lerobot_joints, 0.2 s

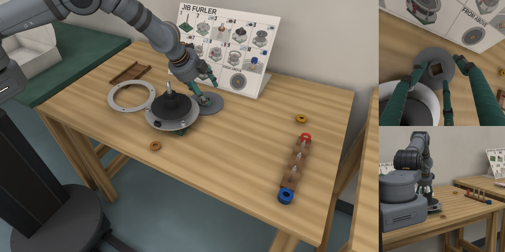R joints -43 -4 68 69 20 19 48, 551 571 50, 22 41 -88, 41 78 47, 80. Torso joints 810. Base. Camera 921 -99 631, -40 59 -70, 86 51 -6
{"j1.pos": -43.2, "j2.pos": -4.3, "j3.pos": 68.5, "j4.pos": 69.5, "j5.pos": 20.1, "j6.pos": 18.9, "j7.pos": 47.9, "grip.pos": 63, "t1.pos": 810.0, "forward.pos": 0.0, "left.pos": 0.0, "turn_left.pos": 0.0}

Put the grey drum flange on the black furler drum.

{"j1.pos": -44.2, "j2.pos": -3.3, "j3.pos": 72.0, "j4.pos": 65.5, "j5.pos": 19.1, "j6.pos": 19.0, "j7.pos": 49.2, "grip.pos": 63, "t1.pos": 810.1, "forward.pos": 0.0, "left.pos": 0.0, "turn_left.pos": 0.0}
